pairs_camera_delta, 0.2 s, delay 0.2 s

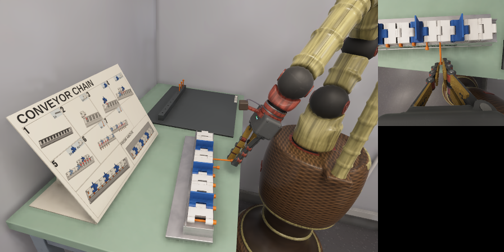R 148 103 691, -43 76 48, 9 -50 86, 8. Camera 485, 6 -86 -51

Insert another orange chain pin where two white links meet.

position x=-11 y=-1 z=+0 grip=-8
